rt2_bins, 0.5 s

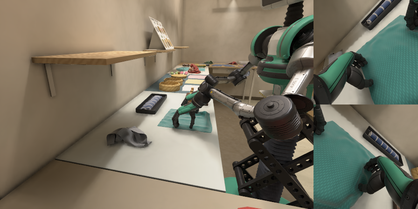R 433 -108 15, 0 0 -100, 100 -5 0, 53, tips 15 13 124, 21 81 125, 4 81 125, -13 82 122, -27 83 109. L 449 100 15, 1 0 -100, -99 12 -1, 53, tips 15 -13 125, 21 -81 125, 4 -80 125, -13 -81 121, -27 -84 110. Base. Camera 377 911 406, 25 -91 -33, -97 -26 0

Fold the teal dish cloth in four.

0 128 124 128 128 128 128 113 127 127 128 128 128 128 128 128 128 128 128 128 128 128 128 128 128 128 128 128 128 114 128 128 128 128 128 128 128 127 128 128 128 128 128 128 128 128 128 128
